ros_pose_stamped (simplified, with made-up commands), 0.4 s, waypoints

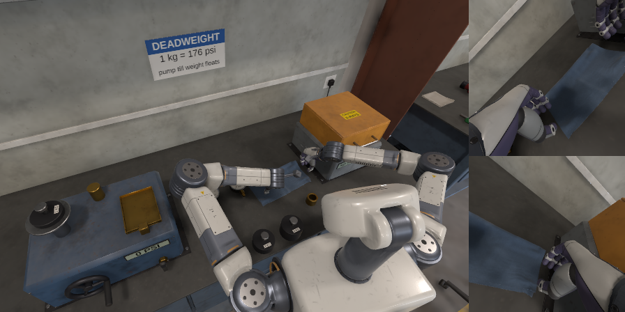R 600 -227 967, 1 0 -100, 100 8 1, 30, tips 15 24 124, 21 69 125, 4 69 125, -12 70 122, -27 72 109. L 525 13 967, 0 0 -100, -100 -1 0, 31, tips 15 -24 124, 21 -70 125, 4 -69 125, -12 -70 122, -28 -72 109. Base. Camera -92 311 1854, 68 -18 -72, -24 -97 1
right_pose: {position: {x: 0.5998, y: -0.2269, z: 0.9668}, orientation: {x: 0.677, y: 0.736, z: 0.004, w: 0.005}}
right_gripper: {position: 0.0300}
right_thumb: {thumb_x: 0.0148, thumb_y: 0.0241, thumb_z: 0.1241}
right_index: {index_x: 0.0211, index_y: 0.0693, index_z: 0.1251}
right_middle: {middle_x: 0.0040, middle_y: 0.0690, middle_z: 0.1251}
right_ring: {ring_x: -0.0122, ring_y: 0.0697, ring_z: 0.1218}
right_little: {little_x: -0.0274, little_y: 0.0716, little_z: 0.1092}
left_pose: {position: {x: 0.5248, y: 0.0132, z: 0.9673}, orientation: {x: 0.711, y: -0.703, z: 0.002, w: 0.001}}
left_gripper: {position: 0.0306}
left_thumb: {thumb_x: 0.0149, thumb_y: -0.0242, thumb_z: 0.1241}
left_index: {index_x: 0.0214, index_y: -0.0701, index_z: 0.1253}
left_middle: {middle_x: 0.0041, middle_y: -0.0695, middle_z: 0.1250}
left_ring: {ring_x: -0.0122, ring_y: -0.0697, ring_z: 0.1216}
left_little: {little_x: -0.0280, little_y: -0.0720, little_z: 0.1088}
base: {forward: 0.0000, left: 0.0000, turn_left: 0.000}

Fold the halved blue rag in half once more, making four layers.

right_pose: {position: {x: 0.6029, y: -0.2251, z: 0.9778}, orientation: {x: 0.662, y: 0.750, z: 0.002, w: 0.003}}
right_gripper: {position: 0.0291}
right_thumb: {thumb_x: 0.0150, thumb_y: 0.0241, thumb_z: 0.1240}
right_index: {index_x: 0.0211, index_y: 0.0687, index_z: 0.1258}
right_middle: {middle_x: 0.0040, middle_y: 0.0688, middle_z: 0.1258}
right_ring: {ring_x: -0.0121, ring_y: 0.0698, ring_z: 0.1218}
right_little: {little_x: -0.0273, little_y: 0.0718, little_z: 0.1093}
left_pose: {position: {x: 0.5267, y: 0.0133, z: 0.9777}, orientation: {x: 0.725, y: -0.688, z: 0.000, w: 0.003}}
left_gripper: {position: 0.0298}
left_thumb: {thumb_x: 0.0148, thumb_y: -0.0247, thumb_z: 0.1241}
left_index: {index_x: 0.0215, index_y: -0.0698, index_z: 0.1254}
left_middle: {middle_x: 0.0041, middle_y: -0.0690, middle_z: 0.1250}
left_ring: {ring_x: -0.0122, ring_y: -0.0698, ring_z: 0.1216}
left_little: {little_x: -0.0279, little_y: -0.0721, little_z: 0.1088}
base: {forward: 0.0001, left: -0.0001, turn_left: 0.000}
